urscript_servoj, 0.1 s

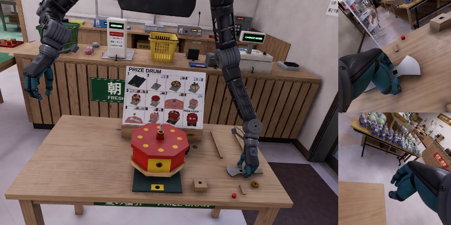R joints -24 50 -8 129 7 -70 62, 387 -342 1142, 0 0 -100, 92 -38 0, 22, tips 15 29 124, 24 66 126, 7 65 125, -10 41 66. L joints -12 17 21 45 92 -27 -82, 273 481 797, 2 -14 -99, -99 -16 0, 16, tips 17 -25 107, 17 -67 108, 7 -43 68, -10 -41 60. Torso joints 698. Base. Camera 1110 123 1516, -88 -1 -47, -7 99 10
servoj([-0.4229, 0.8704, -0.1350, 2.2593, 0.1283, -1.2148, 1.0851]) # right
rq_move(197) # right
set_thumb([0.015, 0.029, 0.124]) # right
set_index([0.024, 0.066, 0.126]) # right
set_middle([0.007, 0.065, 0.125]) # right
set_ring([-0.010, 0.041, 0.066]) # right
servoj([-0.2037, 0.2880, 0.3680, 0.7794, 1.6065, -0.4761, -1.4326]) # left
rq_move(214) # left
set_thumb([0.017, -0.025, 0.107]) # left
set_index([0.017, -0.067, 0.108]) # left
set_middle([0.007, -0.043, 0.068]) # left
set_ring([-0.010, -0.041, 0.060]) # left
set_torso([0.698])
set_base([0.000, 0.000, 0.0000])

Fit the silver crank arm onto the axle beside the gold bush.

set_ring([-0.010, 0.040, 0.065]) # right
servoj([-0.2291, 0.2930, 0.3549, 0.8246, 1.5876, -0.4692, -1.3836]) # left
rq_move(253) # left
set_thumb([0.017, -0.030, 0.105]) # left
set_index([0.018, -0.059, 0.105]) # left
set_middle([0.007, -0.043, 0.066]) # left
set_ring([-0.010, -0.042, 0.057]) # left
set_base([0.000, 0.000, -0.0004])
